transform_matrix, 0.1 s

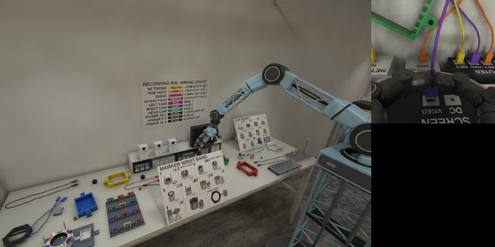R 325 -791 927, 11 -14 -98, 99 5 11, 0, tips 0 -13 158, 30 95 176, 0 8 161, -30 95 176. Base. Camera 1077 231 1636, -43 -81 -39, -89 45 5
matrix: -0.030 0.993 0.111 0.325 0.989 0.046 -0.138 -0.791 -0.142 0.106 -0.984 0.927; gripper: 0.000; thumb: 0.000 -0.013 0.158; index: 0.030 0.095 0.176; middle: 0.000 0.008 0.161; ring: -0.030 0.095 0.176
base: 0.000 0.000 0.000

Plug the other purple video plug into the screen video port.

matrix: -0.030 0.993 0.112 0.326 0.989 0.046 -0.139 -0.794 -0.143 0.107 -0.984 0.926; thumb: 0.000 -0.008 0.155; index: 0.030 0.094 0.176; middle: 0.000 -0.001 0.156; ring: -0.030 0.094 0.177
